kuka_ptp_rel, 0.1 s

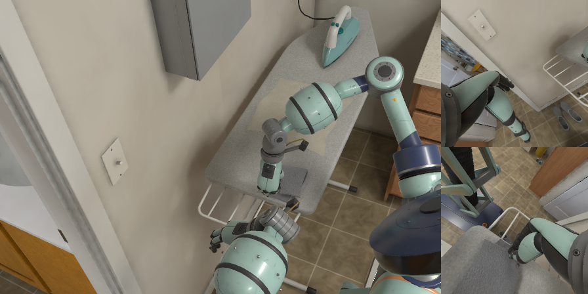R joints -46 133 42 111 122 -60 -49, 461 -252 922, 2 -41 -91, -2 91 -41, 0, tips 14 40 124, 20 46 124, 1 50 126, -13 47 121. L joints 123 32 -90 126 -95 90 -85, 426 52 1061, 0 0 -100, -100 0 0, 96, tips 15 12 123, 21 -106 124, 4 -106 125, -13 -107 122. Torso joints 302. Camera 117 577 2097, 36 -57 -74, -89 -45 -8

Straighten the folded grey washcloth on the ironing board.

R: PTP_REL {A1 -0.20, A2 0.82, A3 0.38, A4 -0.23, A5 0.33, A6 0.20, A7 0.45}
